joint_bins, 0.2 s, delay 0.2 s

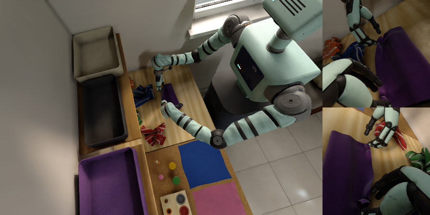R joints 28 19 2 88 86 -116 -1, 479 -220 43, -21 0 -98, 57 82 -12, 26, tips 13 20 104, 17 59 105, 3 59 105. L joints 62 19 -62 68 95 -65 2, 485 -54 44, -21 0 -98, -36 93 8, 26, tips 13 -20 104, 18 -59 105, 4 -59 105. Torso joints 273. Base. Camera 568 332 955, -4 -40 -92, -96 25 -7

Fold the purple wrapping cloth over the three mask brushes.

117 124 135 151 117 131 137 83 128 128 128 128 128 128 128 128 128 126 140 123 157 101 137 161 82 128 128 128 128 128 128 128 128 128 128 128 128 128
